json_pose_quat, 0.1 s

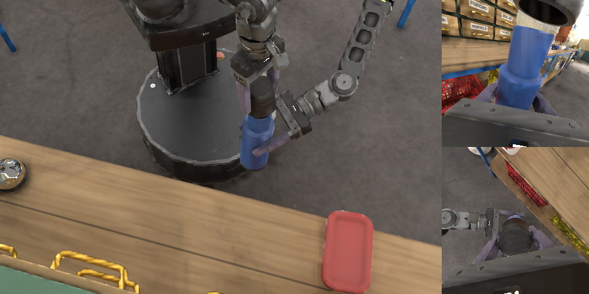R 511 -122 164, 13 2 -99, 24 -97 1, 72. L 518 -138 -3, -8 -95 -30, -100 8 0, 73. Camera 984 -482 1024, -41 23 -88, 49 87 -1
{"right": {"position": [0.511, -0.122, 0.164], "rotation": [0.002, -0.991, -0.119, -0.066], "gripper": 0.072}, "left": {"position": [0.518, -0.138, -0.003], "rotation": [0.437, 0.546, -0.592, 0.402], "gripper": 0.073}}

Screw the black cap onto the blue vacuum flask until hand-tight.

{"right": {"position": [0.512, -0.122, 0.153], "gripper": 0.069}, "left": {"position": [0.518, -0.138, -0.002], "gripper": 0.070}}
